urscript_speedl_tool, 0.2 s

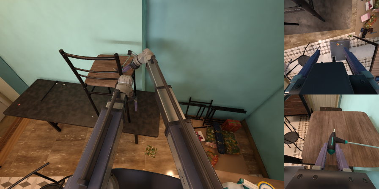R -140 615 781, -74 66 17, 23 0 97, 25. L -84 697 490, 0 100 0, 99 0 -15, 80. Camera 1918, 0 75 66, 100 0 0

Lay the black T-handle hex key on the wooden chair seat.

speedl(in_tool([0.075, -0.004, 0.085, 0.00, 0.00, 0.00]), a=5) # right
rq_move(255) # right
speedl(in_tool([0.000, 0.000, 0.000, 0.00, 0.00, 0.00]), a=5) # left
rq_move(0) # left
